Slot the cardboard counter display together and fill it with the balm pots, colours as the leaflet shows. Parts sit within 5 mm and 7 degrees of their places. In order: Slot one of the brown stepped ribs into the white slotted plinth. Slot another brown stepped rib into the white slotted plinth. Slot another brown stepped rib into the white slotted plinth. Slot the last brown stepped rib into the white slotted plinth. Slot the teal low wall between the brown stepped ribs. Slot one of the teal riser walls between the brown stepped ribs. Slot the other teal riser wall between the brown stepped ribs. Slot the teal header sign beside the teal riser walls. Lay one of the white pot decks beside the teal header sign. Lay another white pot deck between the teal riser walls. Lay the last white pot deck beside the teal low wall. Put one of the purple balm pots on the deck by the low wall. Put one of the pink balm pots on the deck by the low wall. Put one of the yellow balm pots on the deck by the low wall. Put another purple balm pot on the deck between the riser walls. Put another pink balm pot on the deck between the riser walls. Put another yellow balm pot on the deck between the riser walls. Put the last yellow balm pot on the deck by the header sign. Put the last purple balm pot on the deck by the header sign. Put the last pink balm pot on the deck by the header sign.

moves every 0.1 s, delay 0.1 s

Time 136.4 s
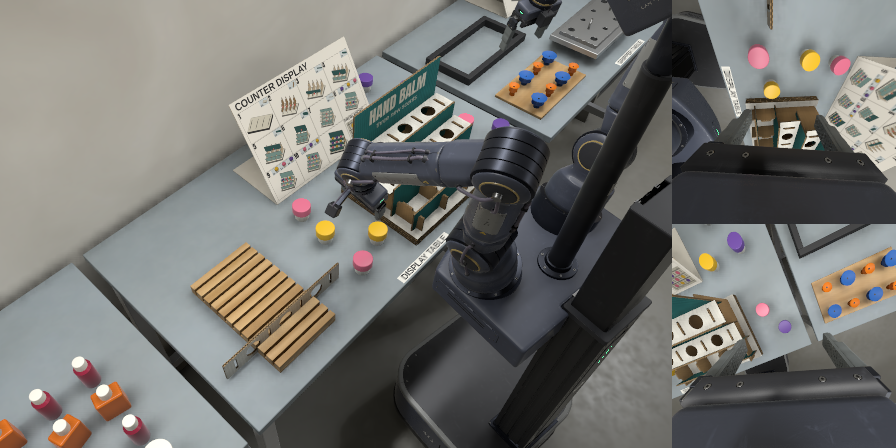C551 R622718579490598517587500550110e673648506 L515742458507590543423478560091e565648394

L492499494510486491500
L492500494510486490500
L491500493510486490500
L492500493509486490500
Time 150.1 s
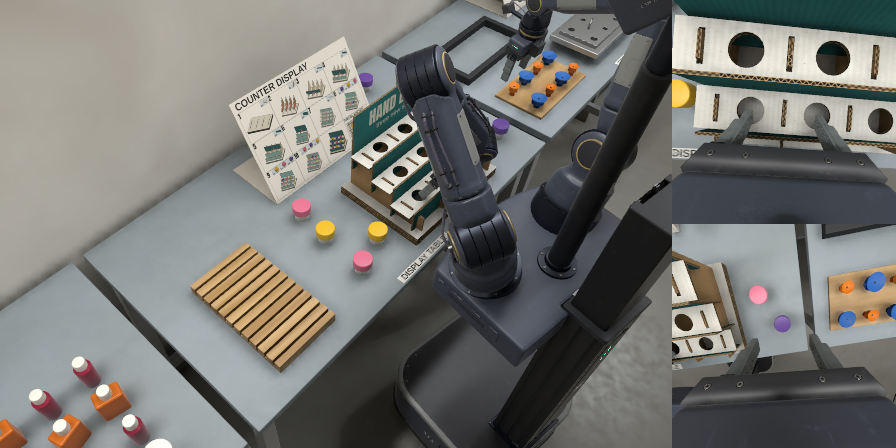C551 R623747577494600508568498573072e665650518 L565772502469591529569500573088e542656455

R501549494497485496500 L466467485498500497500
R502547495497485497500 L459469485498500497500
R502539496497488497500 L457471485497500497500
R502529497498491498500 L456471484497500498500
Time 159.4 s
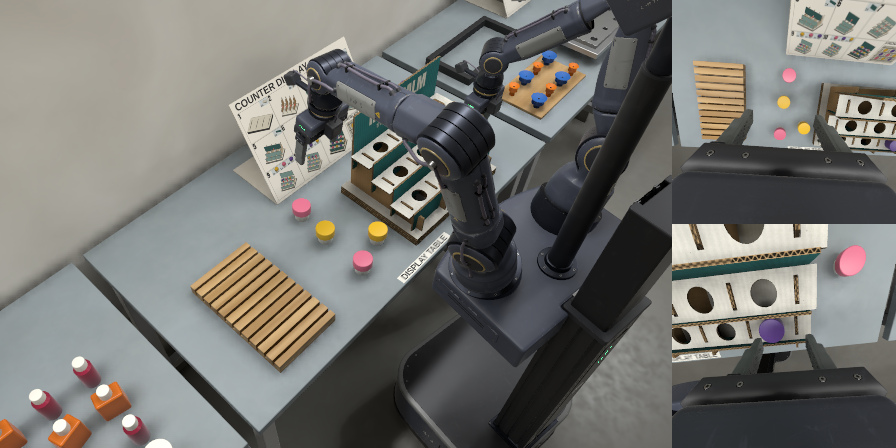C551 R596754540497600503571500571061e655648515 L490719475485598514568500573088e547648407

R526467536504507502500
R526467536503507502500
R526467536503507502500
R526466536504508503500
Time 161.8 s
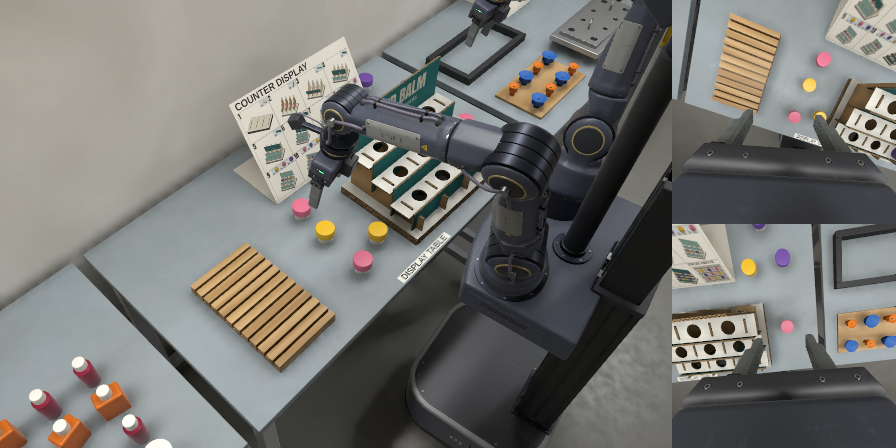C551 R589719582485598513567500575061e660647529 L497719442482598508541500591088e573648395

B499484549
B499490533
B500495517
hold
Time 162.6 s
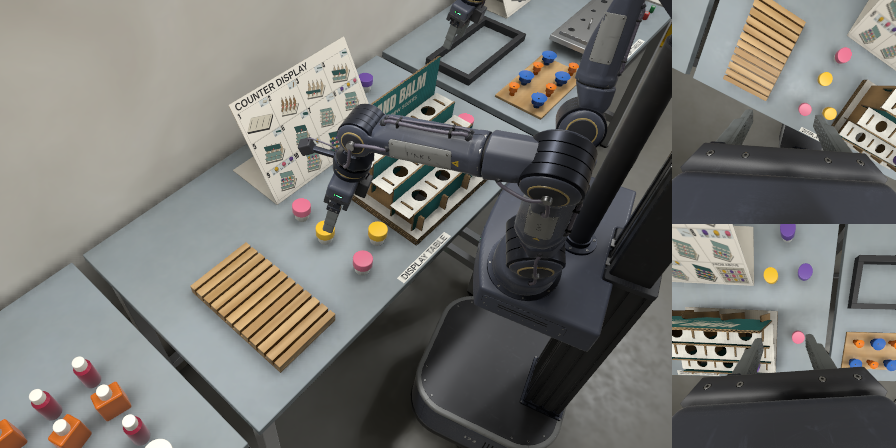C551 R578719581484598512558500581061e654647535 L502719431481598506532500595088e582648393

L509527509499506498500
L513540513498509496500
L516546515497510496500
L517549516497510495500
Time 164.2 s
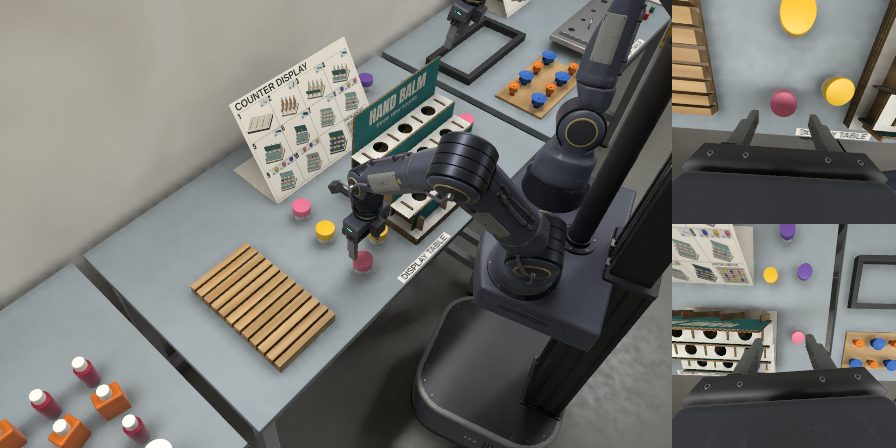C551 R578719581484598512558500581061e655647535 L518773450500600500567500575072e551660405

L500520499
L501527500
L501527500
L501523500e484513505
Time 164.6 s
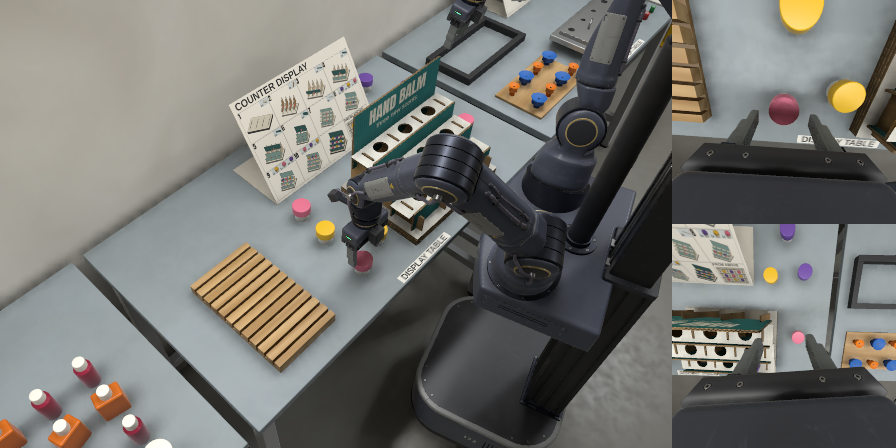C551 R578719581484598512558500581061e655647535 L518784450500600500567500575072e545664408

L501518499500500500460e487511504
L501511499500500500460
L500504500500500501460
hold
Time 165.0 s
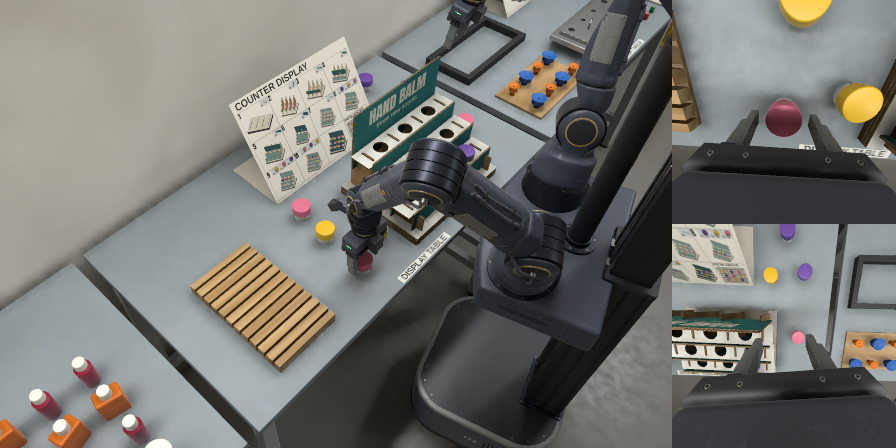C551 R578719581484598512558500581061e655647535 L518789450500600500567500575061e542667409

L501499500500500500460
L501499499500500500460
L501499499500500500490
L501499499500500500490
L501499500501500500490
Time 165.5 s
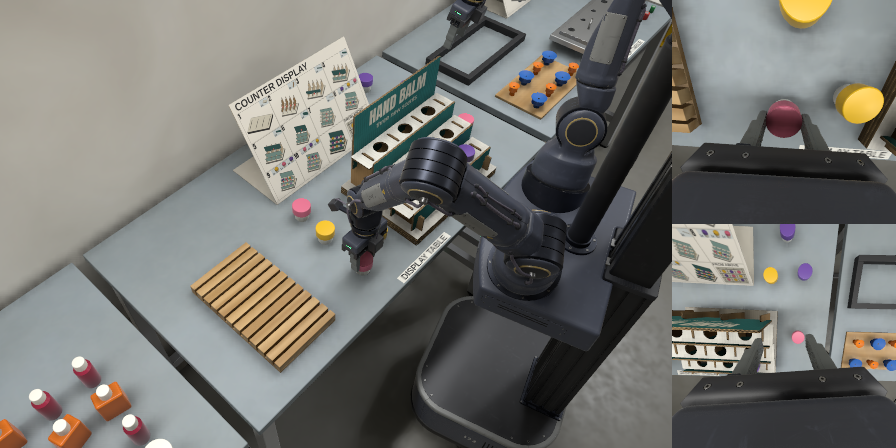C551 R578719581484598512558500581061e655647535 L518789450500600500567500575048e542667409

hold
L500500500500500500500
hold
hold
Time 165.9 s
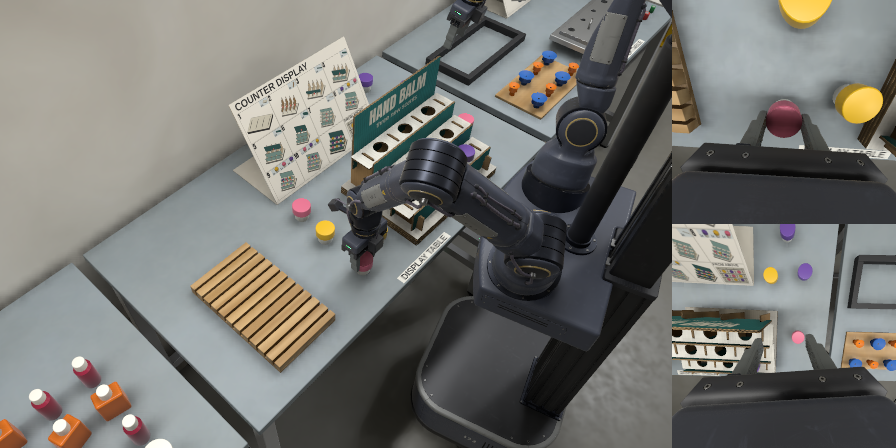C551 R578719581484598512558500581061e655647535 L518789450500600500567500575048e542667409

L501499499
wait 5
L502499500
hold
hold
hold
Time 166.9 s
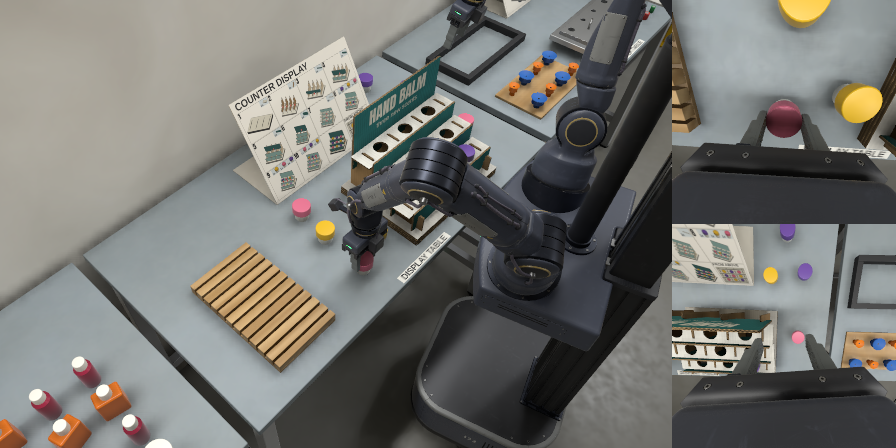C551 R578719581484598512558500581061e655647535 L518788450500600500567500575048e542667409

L501487499
L501473500
L504462503
L508458507
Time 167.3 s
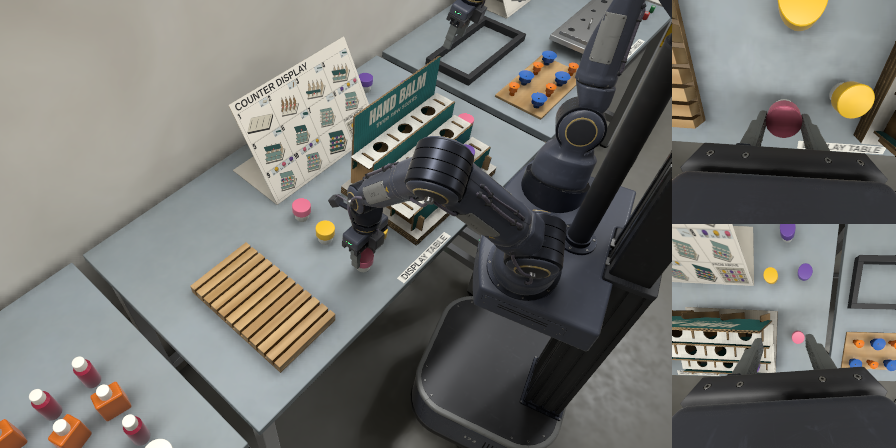C551 R578719581484598512558500581061e655647535 L518781450500600500567500575048e548662406

L516459516
L523461525
L529467531
L532473534
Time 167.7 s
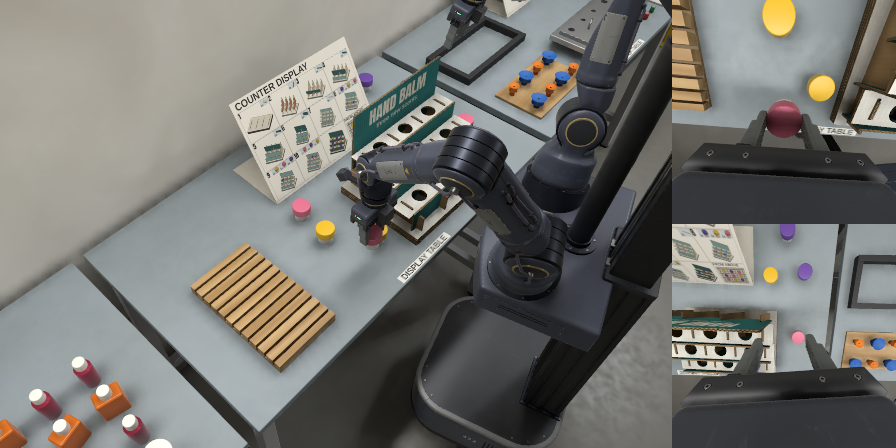C551 R578719581484598512558500581061e654647535 L525765458500600500567500575048e557655406

L535479537
L537484538
L537490539
L537496540e494503525
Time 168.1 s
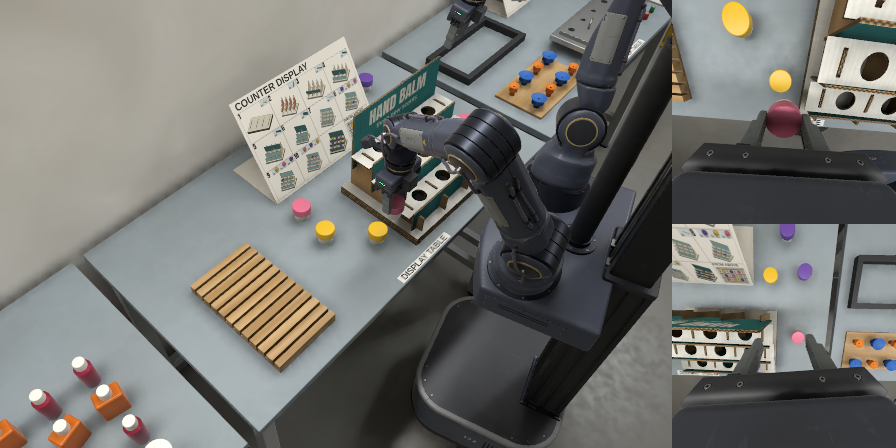C551 R578719581484598512558500581061e654647535 L540757474500600500566500575048e559654414

L537503540
L535508538
L524515531
L514519523
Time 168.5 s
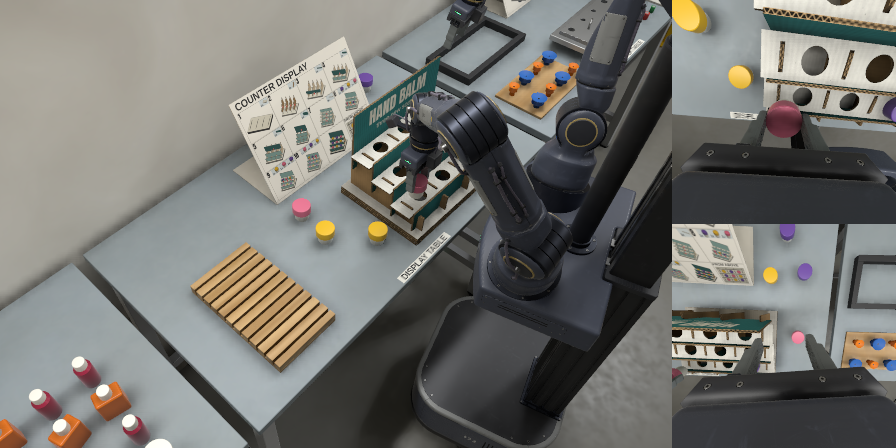C551 R578719581484598512558500581061e655648535 L555760492500600499567501575048e556656428

L505514512
hold
hold
L500499498
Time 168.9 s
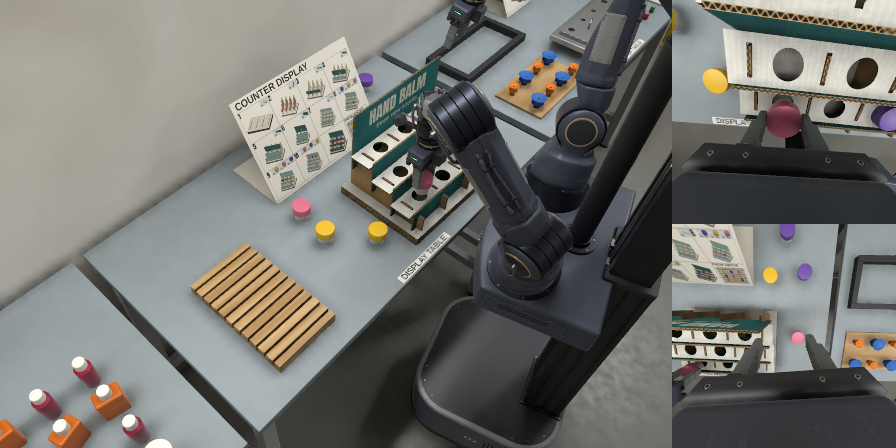C551 R578719581484598512558500581061e655648535 L556764495500600500567500575048e554658432

hold
hold
hold
L499500499
hold
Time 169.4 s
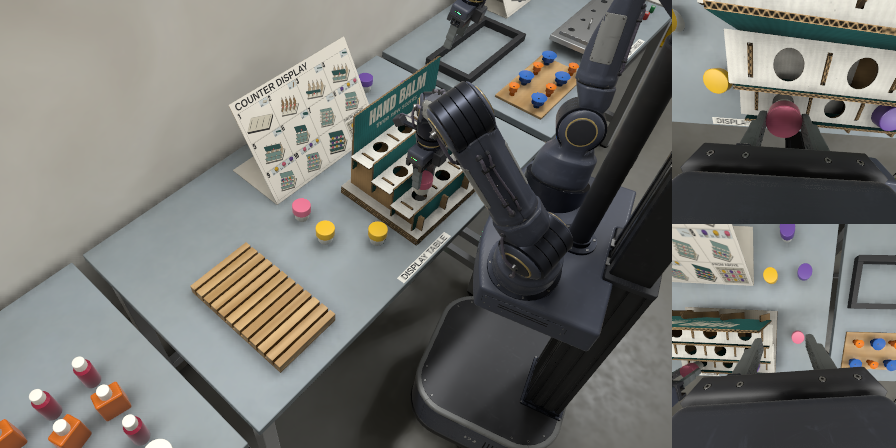C551 R578719581484598512558500581061e655648535 L556764495500600500567500575048e554658432

L500499499
hold
hold
L501506499
L500514499
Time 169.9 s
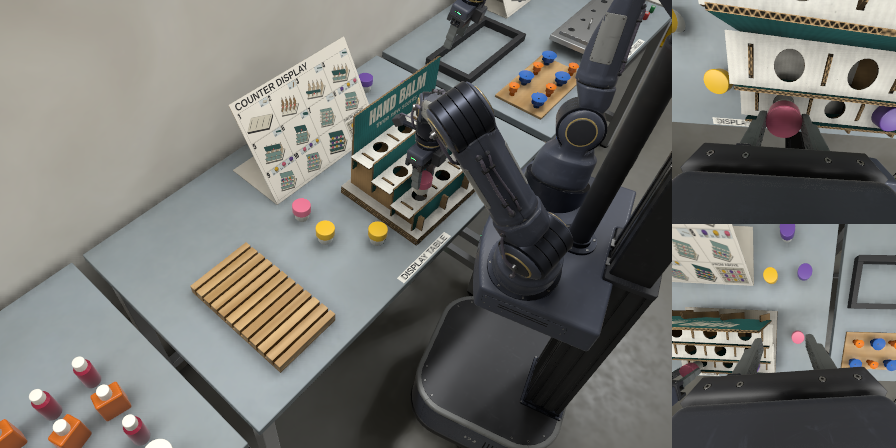C551 R578719581484598512558500581061e655648535 L555764495500600500567500575048e554658433

L500518499
L501518499
L501518499
L501516499
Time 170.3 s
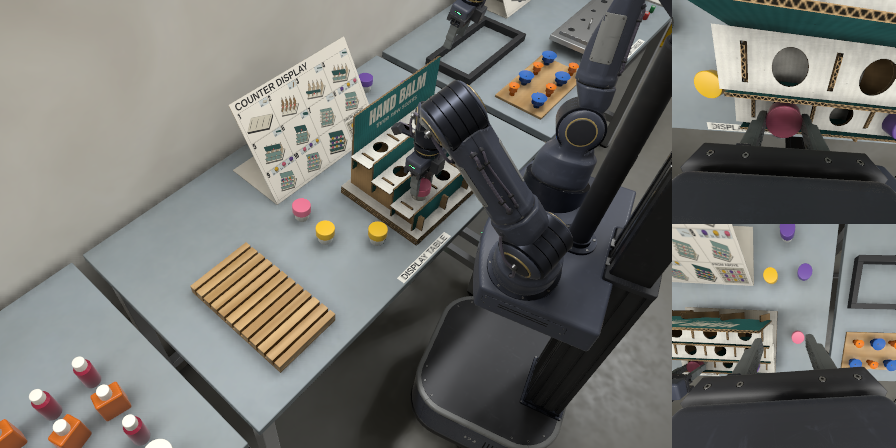C551 R578719581484598512558500581061e655648535 L555772495500600500567500575048e552661437

L500509499
hold
hold
L501500499500500500513
L501500499
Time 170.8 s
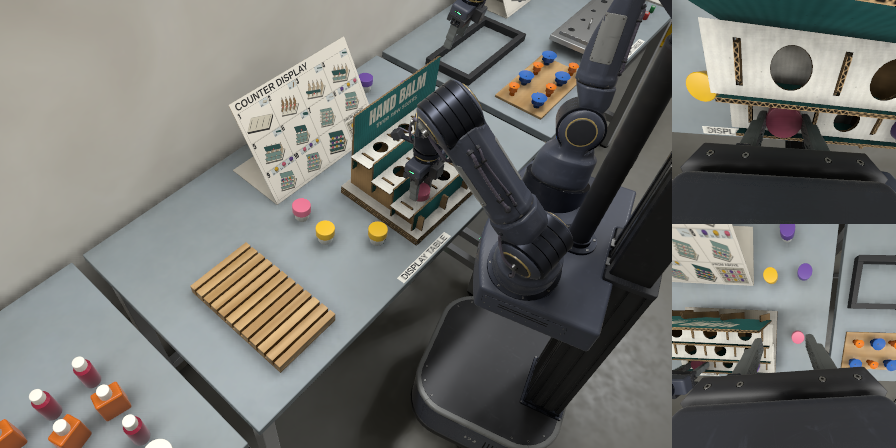C551 R578719581484598512558500581061e655648535 L555775495500600500567500575048e551662439

hold
hold
hold
hold
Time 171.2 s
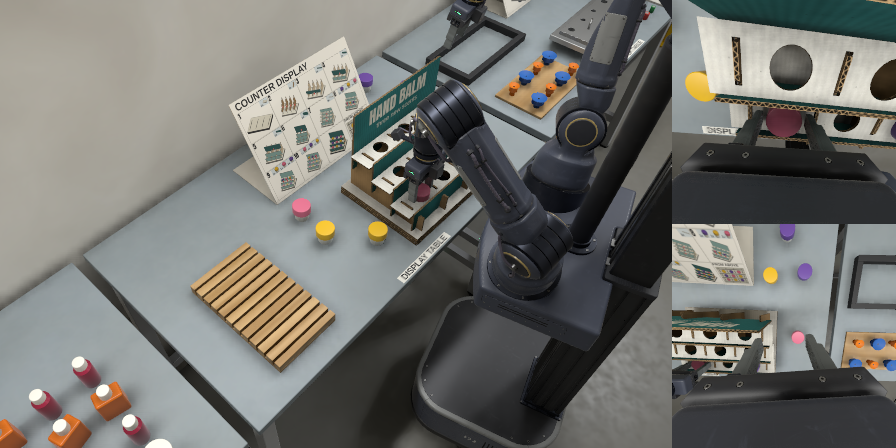C551 R578719581484598512558500581061e655648535 L555775495500600500567500575061e551662439

L500497499
L500486499
L501474497
L501472486
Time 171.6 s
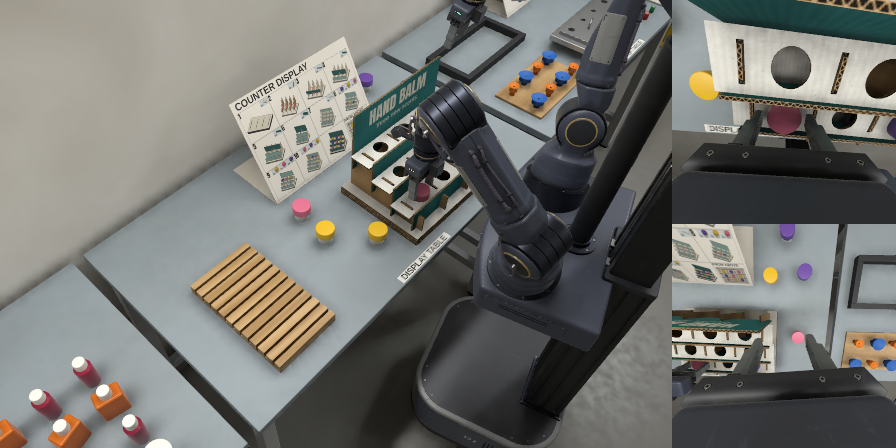C551 R578719581484598511558500581061e655648535 L555770495500600500567500575061e553660435

L500479473
L494493462
L488506458500500500511e501496469
L476513461
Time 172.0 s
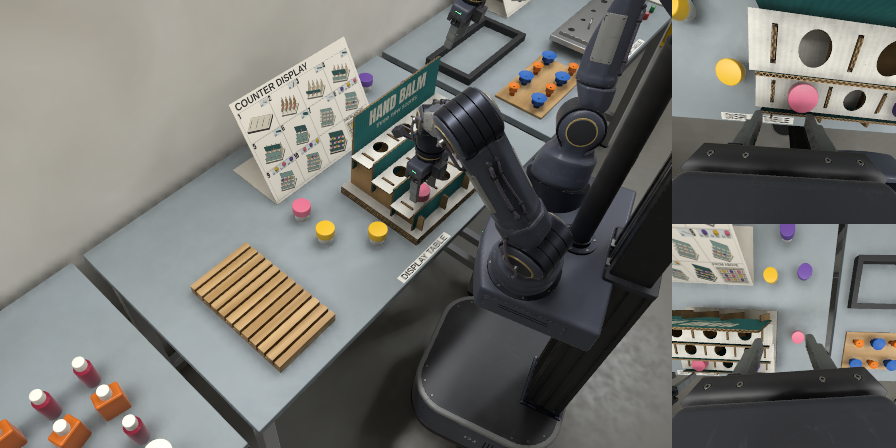C551 R578719581484598511558500581061e655648535 L553766482500600500567500575061e556656422

L466514470
L458513481
L455511491
L459508498
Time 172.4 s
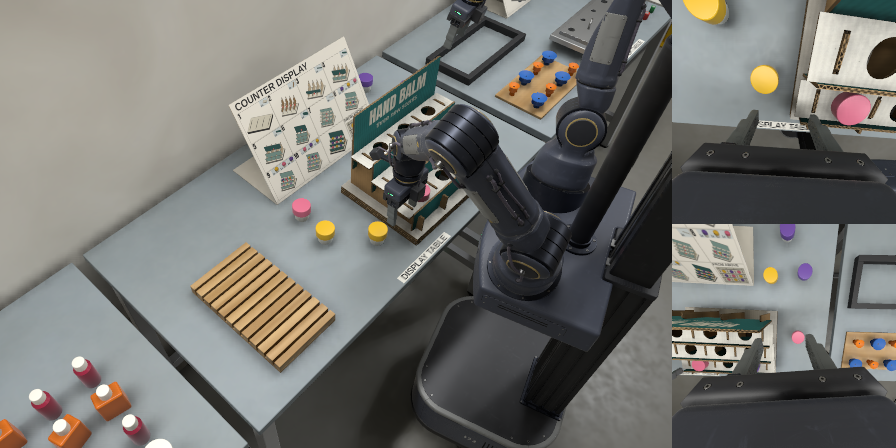C551 R578719581484598512558500581061e654648535 L537771473500600500567500575072e551659417

L468506500
L482503500
hold
hold
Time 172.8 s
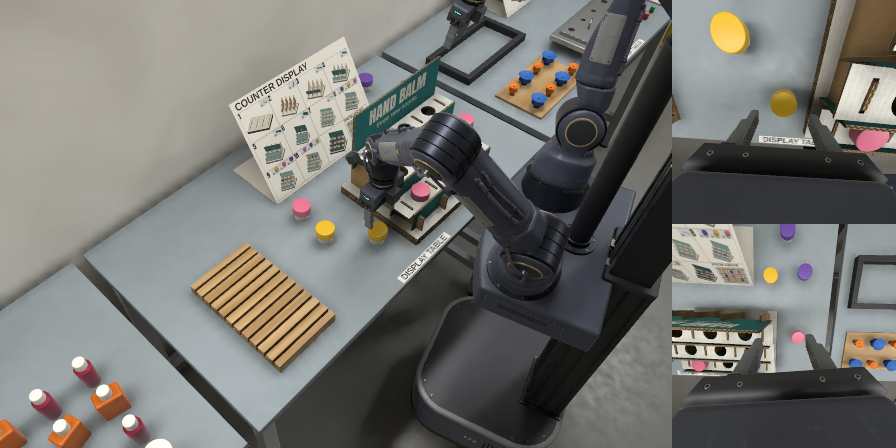C551 R578719581484598512558500581061e655648535 L528773473500600500567500575072e547662418

L501499500
hold
hold
L501499500
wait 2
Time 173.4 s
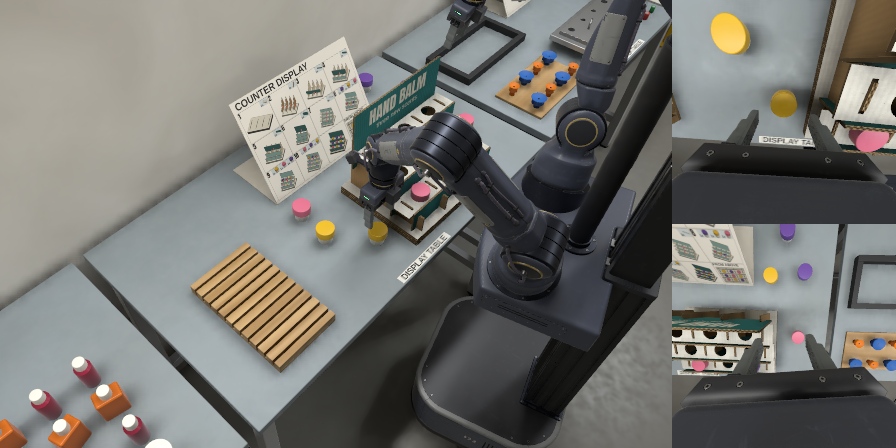C551 R578719581484598512558500581061e655648535 L528773473500600500567500575072e547662418

hold
L501510499
L501520499
L501527499
L501526500
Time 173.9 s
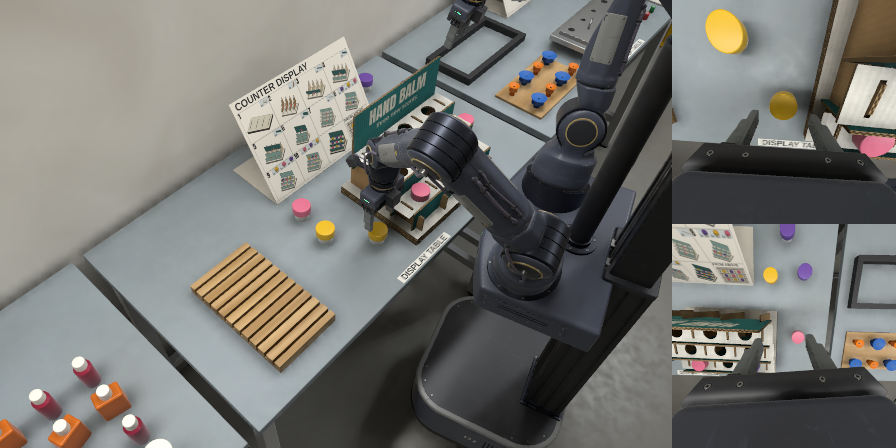C551 R578719581484598512558500581061e655648535 L528778473500600500567500575072e544665421

L501524499
L501519499500500500460
L501512499500500500460
L500504500501500500460
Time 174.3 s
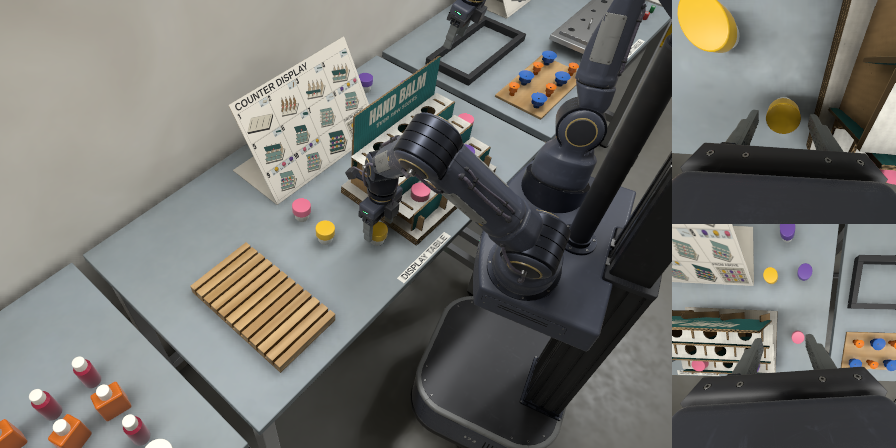C551 R578719581484598512558500581061e655648535 L528788473500600500567500575072e540669425

hold
L501500499500500500460
L501499499500500500460
L501499499500500500490
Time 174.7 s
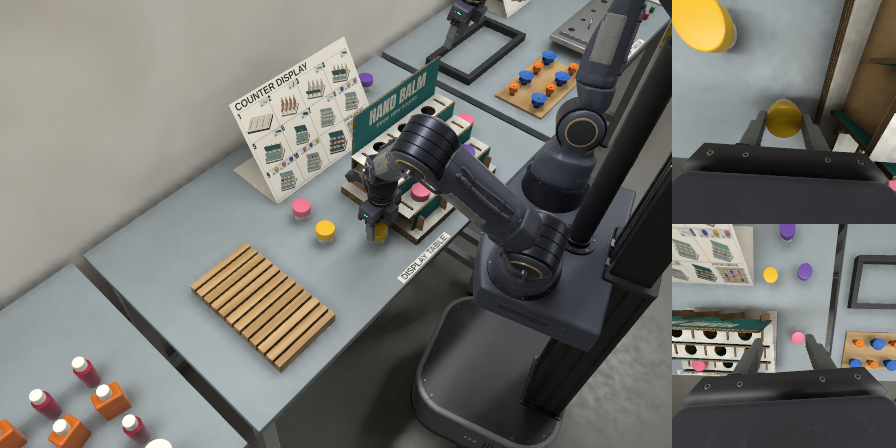C551 R578719581484598512558500581061e655648535 L528789473500600500567500575048e540669425

L501500499500500500490
L501500500500500500490
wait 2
L500487499
L501474499e509489485
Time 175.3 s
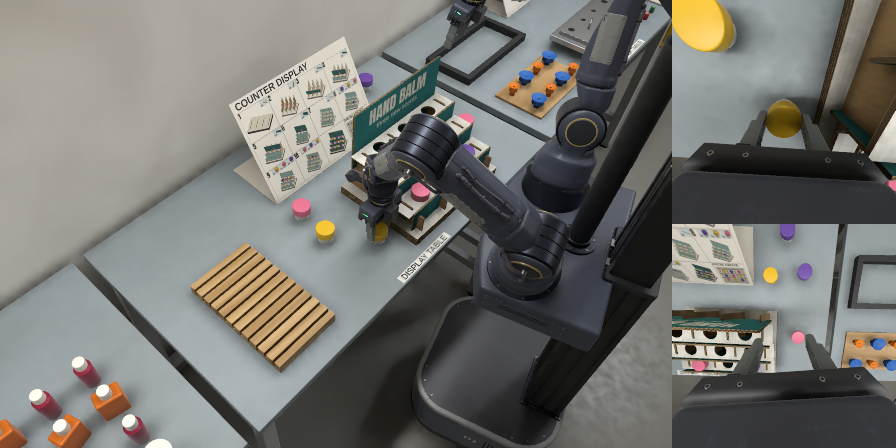C551 R578719581484598512558500581061e655648535 L528787473500600500567500575048e541668425

R501499499 L505463500
L510460500
L520458503
L530460505
